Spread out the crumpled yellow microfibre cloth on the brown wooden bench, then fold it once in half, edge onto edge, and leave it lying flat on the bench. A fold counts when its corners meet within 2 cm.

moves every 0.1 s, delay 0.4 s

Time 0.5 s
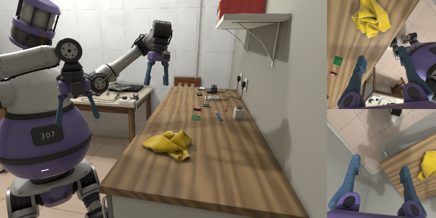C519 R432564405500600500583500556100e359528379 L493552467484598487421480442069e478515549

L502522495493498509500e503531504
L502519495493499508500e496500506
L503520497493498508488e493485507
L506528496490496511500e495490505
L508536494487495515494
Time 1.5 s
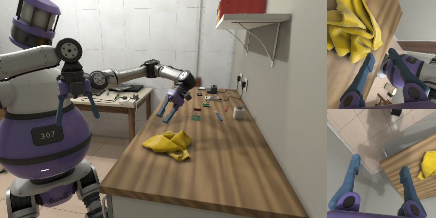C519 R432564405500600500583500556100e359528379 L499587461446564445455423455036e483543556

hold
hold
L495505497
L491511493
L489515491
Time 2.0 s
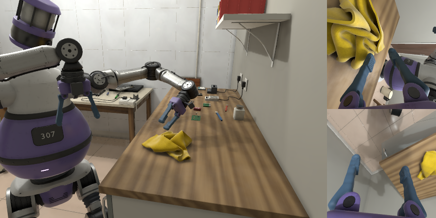C519 R432564405500600500583500556100e359528379 L500590460444559442459419458036e484545556

L489516490
L489514489
L489512489
L490510490
L490508490
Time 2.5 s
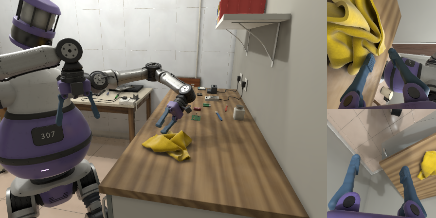C519 R432564405500600500583500556100e359528379 L496596457444559442459419458036e485547555

L491506490
L492505492
L495504495
hold
hold
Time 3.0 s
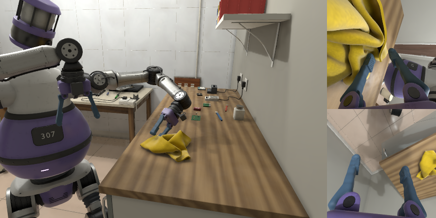C519 R432564405500600500583500556100e359528379 L490601451444559442459419458036e486552553

hold
L497498498497500503500
L496495496494500506500
L494496495494500506500
L492497494496500504500
L491498494497500503500
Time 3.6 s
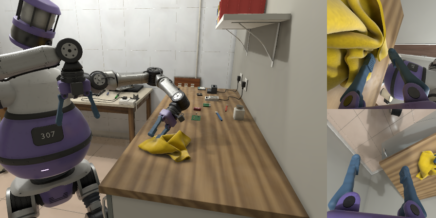C519 R432564405500600500583500556100e359528379 L489601450444558442459419458036e486553553

L492499494497500503500
hold
L499500499
hold
hold
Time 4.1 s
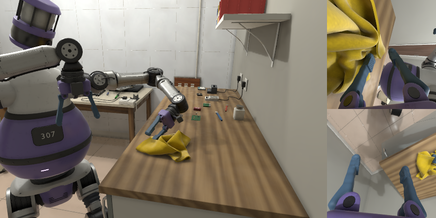C519 R432564405500600500583500556100e359528379 L485600447439548437466412465036e487554553

R507507504501498497490
R515515508502496494469
R523524512503494492500
R530531515504493489466
R534535517505492487500
R535536519505491486470
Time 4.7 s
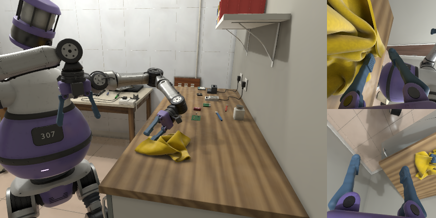C519 R434566406503600501582497557092e360530379 L484599446439547437467412466036e487554552

R536536519505491486500
R535535518505491486474
R534534518505491486500
R531533518505492487490
R524529516503495491500
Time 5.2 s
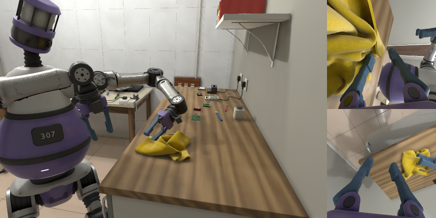C519 R452583415523597511569475568025e366545380 L484599446439547437467412466036e487554552

R517525513501498495500
R512521512
R510518512
R509510511500500499500
R508504511
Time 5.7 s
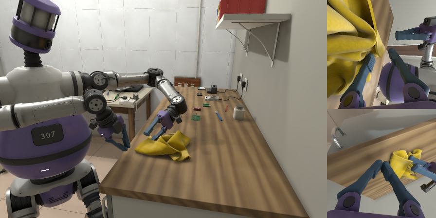C519 R468601424540589522553458573000e371558385 L484599446439547437467412466036e487554552

R507501510
R507500511
R507500510
R507500509
R504500506
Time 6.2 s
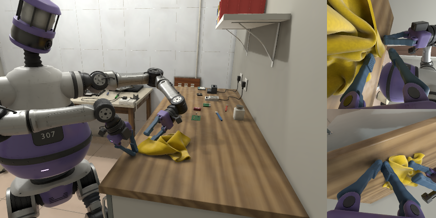C519 R473607431541588522552457574000e375561391 L484599446439547437467412466036e487554552

R501500502
hold
hold
L498501495
L495502491
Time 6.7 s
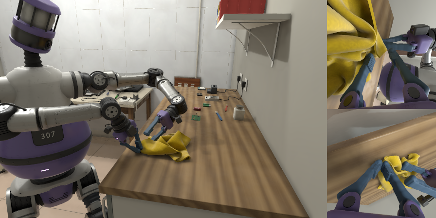C519 R476607435541588522552457574000e378560395 L484599446439547437467412466036e487554552

L494503490
L495503491
L497502494
hold
hold
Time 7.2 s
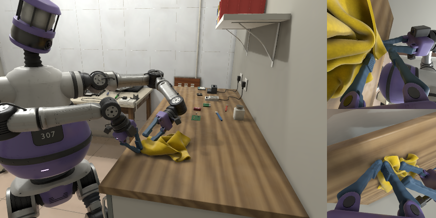C519 R476607435541588522552457574000e378560395 L483600443439547437467412466036e487557551

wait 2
L499502498
L498503497500500500486
L498502498
hold
L500500500500500500497
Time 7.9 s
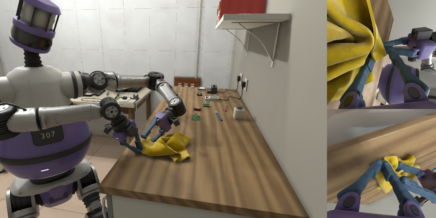C519 R476607435541588522552457573000e378560395 L482601442439547437467412466036e488559550

L500500500500500500490
L500500500500500500505
L500500500499500500510
hold
hold
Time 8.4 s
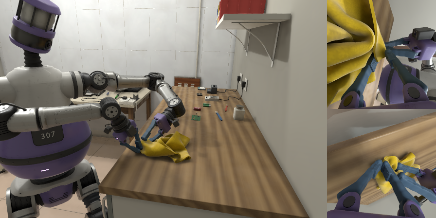C519 R476607435541588522552457573000e378560395 L481601441439547437467412466012e488560550

L500500500501500500497
L500500500501500500490
L500500500500500500505
L500500500499500500510
hold
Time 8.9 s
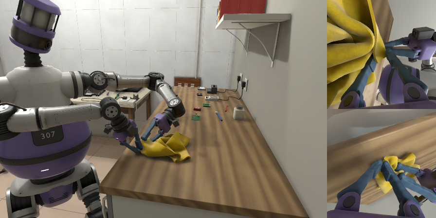C519 R476607435541588522552457573000e378560395 L481601441439547437467412466019e488560550

hold
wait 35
L500501500501500500490
L501502501
L502504501500500500490
L502505502500500500493
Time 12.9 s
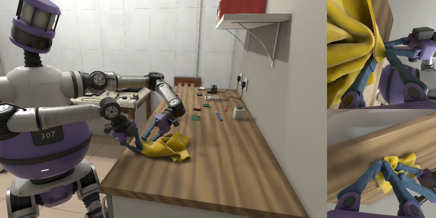C519 R476607435541588522552457573000e378560395 L481601441439547436467412467022e488560550

L502505502500500500494
hold
hold
hold
hold
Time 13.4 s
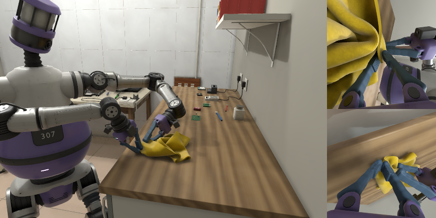C519 R476607435541588522552457573000e378560395 L482603442439547437467412466004e488560550

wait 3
R499496498506504500510 L501492499504498497500
R497491497512510501516 L502482498509495492500
R494485494518516501500 L502469497515493487500
R492481494524520501512 L503461497520491483500
R492479492527522502500 L505456496522489480500
R492478491527523502512 L507455496522487480500
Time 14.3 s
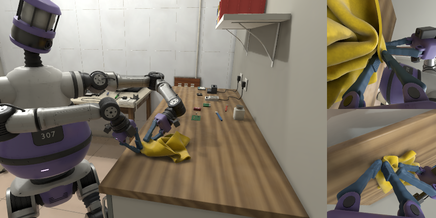C519 R475606434543586527558451565016e376561393 L483600442444555438463416459004e487557551

R493479491527523502500 L509456496522487480500
R493479491527522501506 L508456496522488481500
R493481492524520501500 L506457494517489485500e514484436
R494483493521518501500 L504459493511489489500e508470457
R495485495519516501500e491506493 L505460494506490493500e504463474
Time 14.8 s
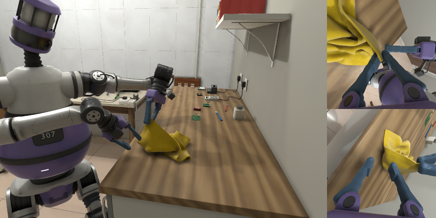C519 R471594430556570544575435508039e365568380 L486576440481589459452455424003e494566533

R495485494519516501500e485509491 L506456491499489498500e501462486
R494485492519516501500e484511491 L507452487493488502500e499463494
R494485492519516501500 L507451485490488503500e497466496
R495484493519516501500 L507450484489488503500e495464497
R495485493520516501500 L507450484489488503500e493464498
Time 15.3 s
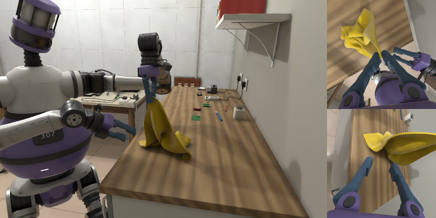C519 R468584426572552547570443456045e355573373 L489552436505596473465477409003e498550511

R494485493520517501500 L508450484489488503500e492466495
R494485493519517501500 L509450484489487503500e491469493
R495485492519516501500 L508450485489487502500e490471490
R495486492519515501500 L508452485490488502500e489475487
R495488493516514501500 L507458486491490502500
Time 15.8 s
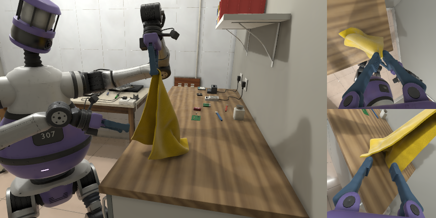C519 R464576422585537539551468420045e347579370 L493524427507590457488458410003e495531508

R497491495512511501500 L505469490493492501500
R499493497509507501500 L504479494495494501500
L502490497
R500500499501501500500
L500500500499500499500
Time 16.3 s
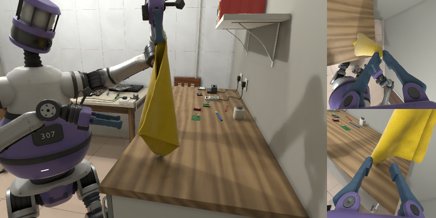C519 R462569418593528525527496404045e345588373 L497501420513582445509444418003e489517501

hold
hold
hold
hold
hold
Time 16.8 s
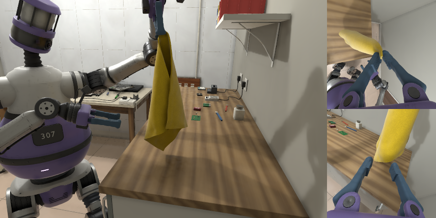C519 R462568418593528523524500403045e346589374 L497498419514581443511441420003e489516501

hold
hold
hold
hold
hold
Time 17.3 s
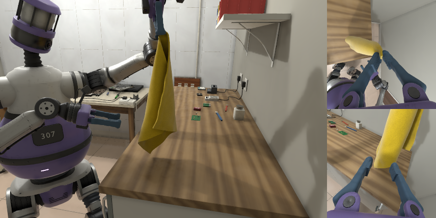C519 R462568418593528523524500403045e346589374 L497498419514581443511441420003e489516501

hold
hold
hold
hold
hold
